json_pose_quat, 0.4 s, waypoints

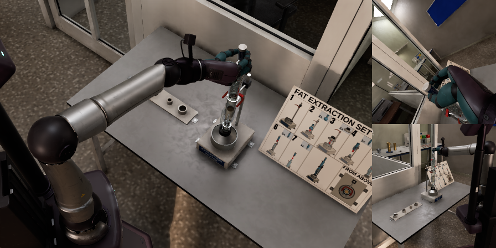R 595 225 524, 77 60 -21, 61 -79 -1, 16, tips 14 30 124, 24 60 126, 6 61 125, -10 43 56, -22 42 51. Camera 186 -461 1313, 20 53 -83, 95 -30 3
{"arm": {"position": [0.595, 0.225, 0.524], "rotation": [0.207, -0.739, -0.247, -0.592], "gripper": 0.016, "thumb": [0.014, 0.030, 0.124], "index": [0.024, 0.060, 0.126], "middle": [0.006, 0.061, 0.125], "ring": [-0.010, 0.043, 0.056], "little": [-0.022, 0.042, 0.051]}}

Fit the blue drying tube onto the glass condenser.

{"arm": {"position": [0.596, 0.225, 0.520], "gripper": 0.001, "thumb": [0.017, 0.060, 0.112], "index": [0.021, 0.044, 0.119], "middle": [0.005, 0.049, 0.120]}}
